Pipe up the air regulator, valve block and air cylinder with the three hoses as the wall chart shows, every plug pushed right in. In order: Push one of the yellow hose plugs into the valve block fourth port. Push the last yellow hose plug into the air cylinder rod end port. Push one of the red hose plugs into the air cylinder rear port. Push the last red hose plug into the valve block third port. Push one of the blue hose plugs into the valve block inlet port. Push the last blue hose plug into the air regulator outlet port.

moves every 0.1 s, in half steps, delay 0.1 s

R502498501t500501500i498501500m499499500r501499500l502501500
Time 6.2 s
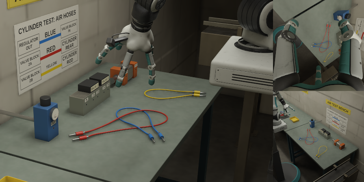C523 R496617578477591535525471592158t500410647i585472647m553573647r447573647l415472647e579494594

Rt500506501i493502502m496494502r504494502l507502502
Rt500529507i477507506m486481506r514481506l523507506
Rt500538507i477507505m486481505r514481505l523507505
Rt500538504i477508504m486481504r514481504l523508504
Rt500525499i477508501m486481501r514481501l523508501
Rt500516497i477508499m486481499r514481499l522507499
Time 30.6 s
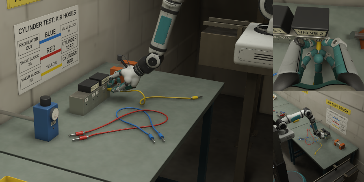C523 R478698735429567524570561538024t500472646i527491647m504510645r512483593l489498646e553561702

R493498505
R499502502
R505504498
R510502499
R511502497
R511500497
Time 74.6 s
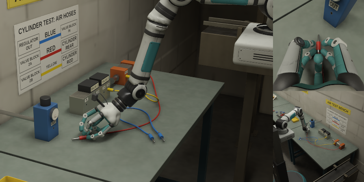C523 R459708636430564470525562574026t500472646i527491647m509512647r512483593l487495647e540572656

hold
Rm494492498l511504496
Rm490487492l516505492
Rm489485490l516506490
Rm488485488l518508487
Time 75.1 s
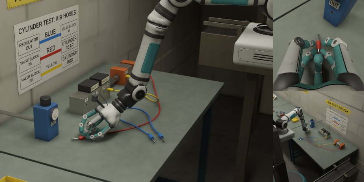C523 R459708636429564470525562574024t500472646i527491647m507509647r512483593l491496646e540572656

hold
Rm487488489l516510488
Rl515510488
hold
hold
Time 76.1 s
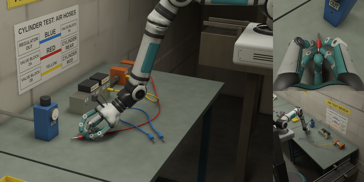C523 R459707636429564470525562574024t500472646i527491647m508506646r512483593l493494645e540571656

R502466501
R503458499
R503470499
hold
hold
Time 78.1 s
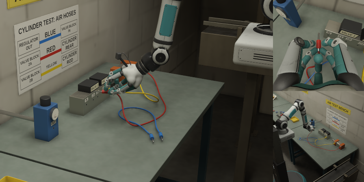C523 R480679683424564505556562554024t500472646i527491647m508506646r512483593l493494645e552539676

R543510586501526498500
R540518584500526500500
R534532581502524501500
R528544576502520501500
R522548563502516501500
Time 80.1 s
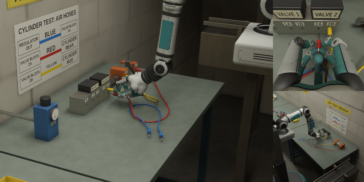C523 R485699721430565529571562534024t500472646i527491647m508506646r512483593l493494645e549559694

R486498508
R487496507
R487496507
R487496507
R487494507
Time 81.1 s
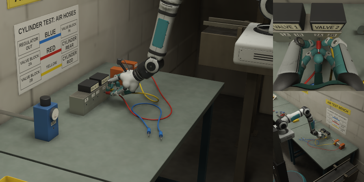C523 R477698724430566529571561534024t500472646i527491647m506509646r512483593l491497645e549560694

R476490514
R472492514m490484489l518505488
R469496515l518505488
hold
R486494508m490484489
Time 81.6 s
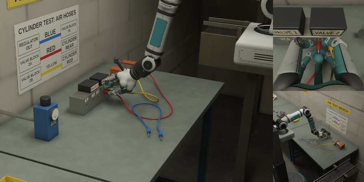C523 R474698725431566529572561534024t500472646i527491647m505510646r512483593l490498645e549561694

hold
hold
R493498505
R499502502
R504502500
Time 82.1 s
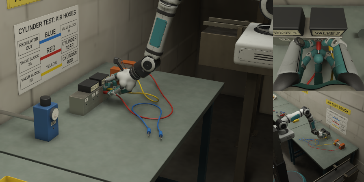C523 R475698725430566529572561534024t500472646i527491647m505510646r512483593l490498645e549561694

R508502498
R510502499
R510500499
R508500498
Rm487489490
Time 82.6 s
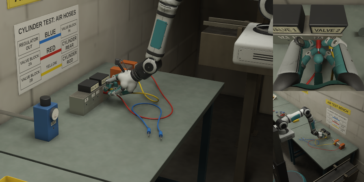C523 R475699725430565529571562534023t500472646i527491647m508506646r512483593l493494645e549561694

Rl514511489
hold
Rm501502499l499501498
Rm506508501l491497501
hold
Rm505508500l491497500
Rm499501500l497501501
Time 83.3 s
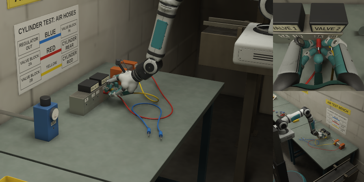C523 R476699724430565529571562534028t500472646i527491647m512511646r512483593l487492645e549561694

Rm496499500l501503501
hold
Rm497499500l502503501
hold
hold
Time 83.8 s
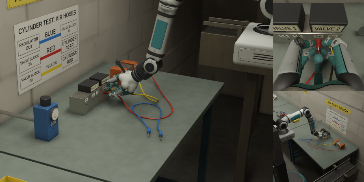C523 R476699724430565529571562534027t500472646i527491647m510512646r512483593l486495646e549561694

Rm499500500
Rl501500500
R508494498
R517486494
R524478490500498500500
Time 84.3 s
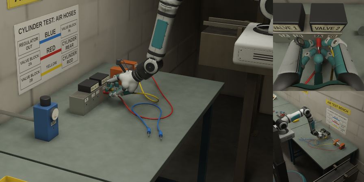C523 R478698724430565529571562534026t500472646i527491647m509512646r512483593l486495647e549560694

R527474488500494500500
R527468485502488501500
R528464483500478500500
R529462482500470500500
R529462482500466500500
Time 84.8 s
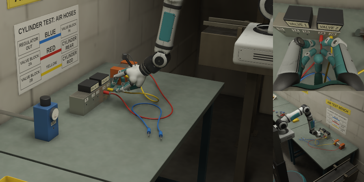C523 R485689719426565518565561545026t500472646i527491647m509512646r512483593l487495647e554550696

R528466479498466499500
R526472478498466499500
R527478476500464500500
R525480475500464500500
R524484474498464499500
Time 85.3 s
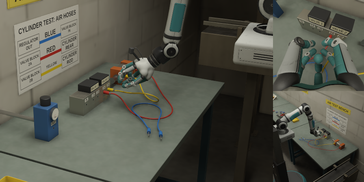C523 R492682712424565493547561564026t500472646i527491647m509512646r512483593l487495647e561543702

R522488473498464499500
R522492473498464499500
R522494473501464498500
R522494473501464498500
R522496473498464499500
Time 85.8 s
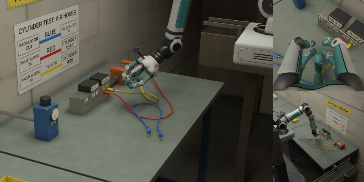C523 R498680703432566469524560576026t500472646i527491647m509512646r512483593l487495647e564541706

R522496473498466499500
R520498472500466500500
R518498471501464498500
R518500471501464498500
R521502471500466500500
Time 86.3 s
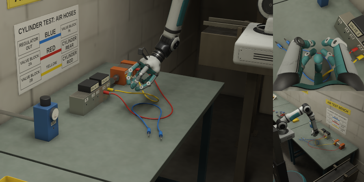C523 R503680695447567449498560580026t500472646i527491647m509512646r512483593l487495647e564542707

R521502471500466500500
R519502470498466499500
R521506471497466501500
R521510471499464502500
R521514471500464500500
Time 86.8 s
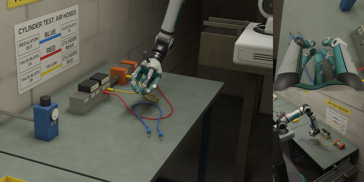C523 R509682687466566433471560575026t500472646i527491647m509512646r512483593l487495647e562546706

R522518469498466499500
R524522470497466501500
R523528472497466501500
R522532473497468501500
R518530476497474501500
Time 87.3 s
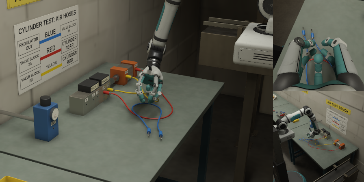C523 R516689678489565425449561560026t500472646i527491647m509512646r512483593l487495647e556555704

R516526479497482501500
R512516486498490499500
R507506495500496500500
hold
hold
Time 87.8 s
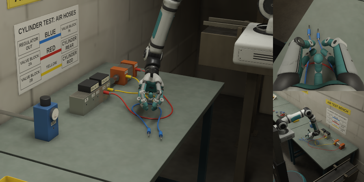C523 R518694675496564423444562555026t500472646i527491647m509512646r512483593l487495647e554559703

hold
R500508479503500499500
R498520458
R497528443502498501500
R498530442
R501530450498498499500
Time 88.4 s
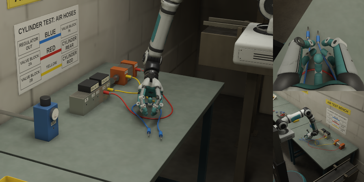C523 R518699666497565424443561555026t500472646i527491647m509512646r512483593l487495647e550562697

R501528466
R502524480
R501520489499500502500
R503518495
R502516497
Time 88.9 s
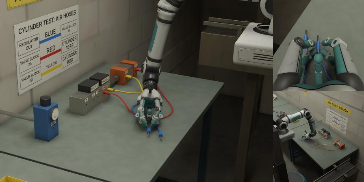C523 R517706658498564424443562554026t500472646i527491647m509512646r512483593l487495647e548569694

hold
R502500501
hold
hold
hold
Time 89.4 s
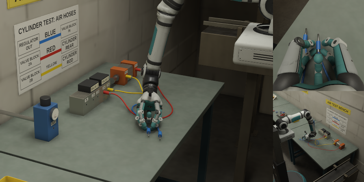C523 R517708658498564424443562554026t500472646i527491647m509512646r512483593l487495647e547570694

hold
hold
hold
Rm494492498l511504496
Rm490487493l516505492
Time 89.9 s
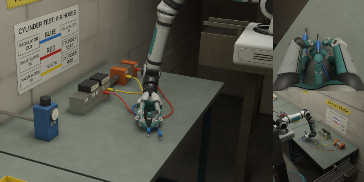C523 R517708658498564424443562554026t500472646i527491647m508512646r512483593l487495646e547570694

Rm490486491l515505491
Rm488485487l518508487
Rl517509487
Rm487488489l516510488
Rm487489489l515510488
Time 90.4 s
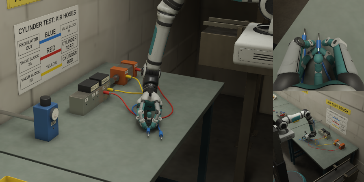C523 R517708658498564424443562554023t500472646i527491647m508506646r512483593l493494645e547570694

hold
hold
hold
hold
hold
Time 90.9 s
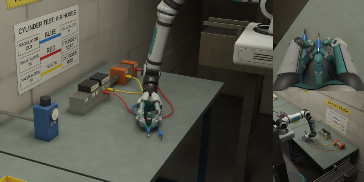C523 R517708658498564424443562554023t500472646i527491647m508506646r512483593l493494645e547570694

hold
hold
hold
R502494501
R502486501
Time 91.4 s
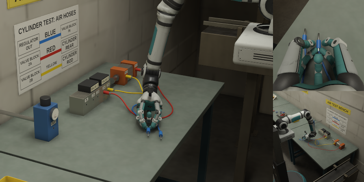C523 R517708658498564424443562554023t500472646i527491647m508506646r512483593l493494645e547570694

R503478499
R503466499
R502460501
R502472501
hold
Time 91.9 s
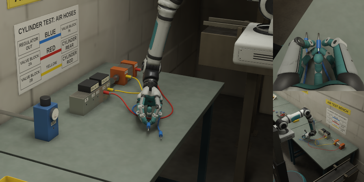C523 R517701658498565424443562554023t500472646i527491647m508506646r512483593l493494645e548564693

hold
hold
R497484505500506500500
R491468508500514500500
R487460511502524501500
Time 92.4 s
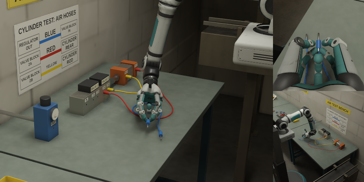C523 R516697659494565424446562557023t500472646i527491647m508506646r512483593l493494645e549559693

R486460513503532499500
R486462513503534499500
R485464510502534501500
R485468510500536500500
R484472512500536500500
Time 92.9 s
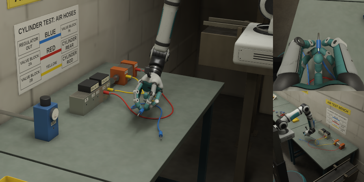C523 R510687662470566431467561572023t500472646i527491647m508506646r512483593l493494645e554547694

R481476513500536500500
R479480513501536498500
R479486513502534501500
R479488513502534501500
R479492513500536500500
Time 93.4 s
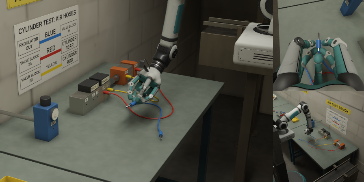C523 R503683666450567445494560580023t500472646i527491647m508506646r512483593l493494645e555541691

R478494515499536502500
R478496515499536502500
R478498515499536502500
R478500515499536502500
R476502514501536503500
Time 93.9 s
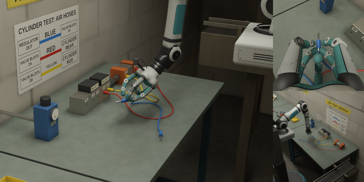C523 R496682670434566465521561576023t500472646i527491647m508506646r512483593l493494645e554540686

R477504512502536501500
R477506512500536500500
R477508512499536502500
R477510512501536503500
R477514512501536503500
